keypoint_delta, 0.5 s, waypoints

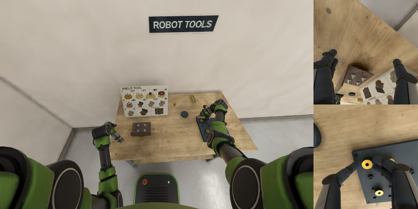R 413 849 485, 0 100 0, 100 0 -2, 32, tips 0 -25 146, 12 24 146, -12 24 146. L -306 789 338, 22 97 13, -50 0 86, 126, tips 0 75 145, 12 -74 147, -12 -74 147. Base. Head 0 52. Camera 887, 0 79 62, 100 0 0

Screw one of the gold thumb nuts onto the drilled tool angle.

R502504499504500498496500498t500500500i500500500m500500500 L499500500500501500501500500 B500500500 E500500
